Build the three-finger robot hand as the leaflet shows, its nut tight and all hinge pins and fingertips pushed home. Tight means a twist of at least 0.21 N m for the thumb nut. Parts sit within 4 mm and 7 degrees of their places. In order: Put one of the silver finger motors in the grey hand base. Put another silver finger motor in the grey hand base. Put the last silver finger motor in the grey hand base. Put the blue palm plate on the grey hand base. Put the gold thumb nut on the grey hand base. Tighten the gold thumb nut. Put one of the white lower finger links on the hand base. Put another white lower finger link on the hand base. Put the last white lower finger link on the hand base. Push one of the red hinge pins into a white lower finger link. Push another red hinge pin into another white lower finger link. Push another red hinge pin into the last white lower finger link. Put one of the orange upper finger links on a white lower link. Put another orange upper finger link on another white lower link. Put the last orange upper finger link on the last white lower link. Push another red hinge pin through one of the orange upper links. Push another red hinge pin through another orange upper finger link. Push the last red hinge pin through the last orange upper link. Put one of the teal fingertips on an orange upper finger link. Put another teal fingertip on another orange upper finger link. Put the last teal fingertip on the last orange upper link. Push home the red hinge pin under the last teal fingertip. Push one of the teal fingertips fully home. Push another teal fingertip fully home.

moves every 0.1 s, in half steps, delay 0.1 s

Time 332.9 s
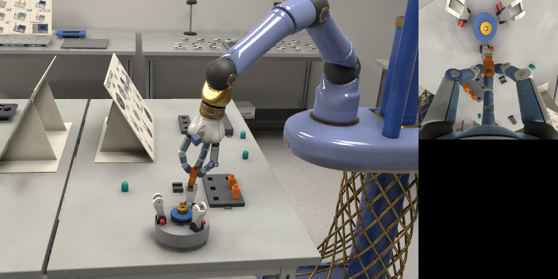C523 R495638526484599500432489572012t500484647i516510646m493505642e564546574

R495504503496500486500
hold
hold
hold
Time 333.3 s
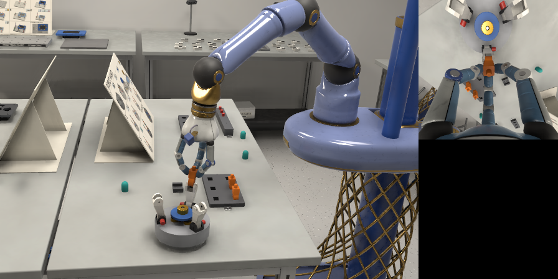C523 R494638527490600498431495572012t500484647i516509646m493505642e560548575

hold
hold
R497504502497502495500
R493508504494504490500
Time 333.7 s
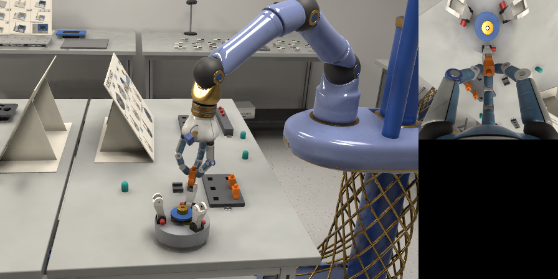C523 R494639527492600497432496573012t500484647i516509646m493505642e560548575

R493510504494502490500
R498508504498500492500
R501508502
hold
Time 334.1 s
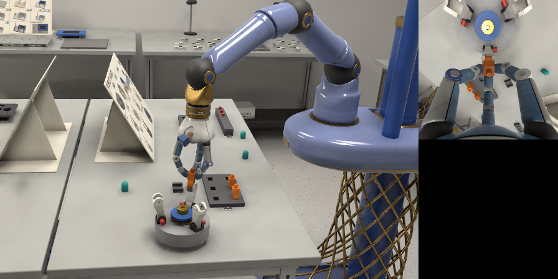C523 R494641527497600495432502574012t500484647i516509646m493505642e556551577

R501502502502500499500
hold
R501502502502500499500
R500504500
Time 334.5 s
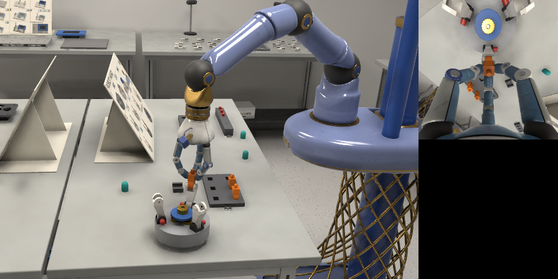C523 R494641528498600496432501574012t500484647i516509646m493505642e556551576

hold
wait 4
Rt500508497i492492496m501500500
R498502501t500503499i497496499m501500500
Rt500499500i501500500m499500500
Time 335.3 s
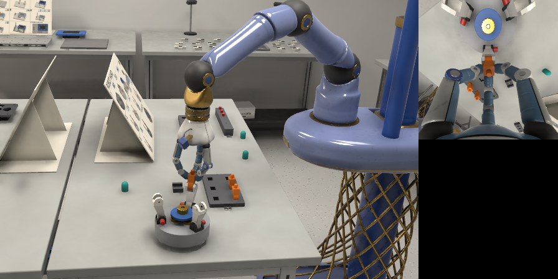C523 R494642528498600496432501574013t500484647i516510646m493505643e556551576

Rt500499500i501500500m499500500
Rt500498500i502501500m498501500
Rt500498499m497502500
Rt500494500i505502500m494503501
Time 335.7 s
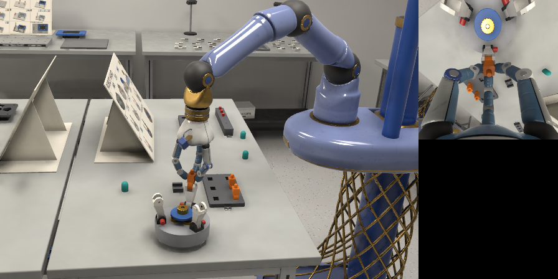C523 R494642528498600496432501574016t500482647i518511647m492505643e556552576

Rt500490500i508504500m488507503
Rt500492500i506503500m488506503
Rm490505503
R503486501m494503502
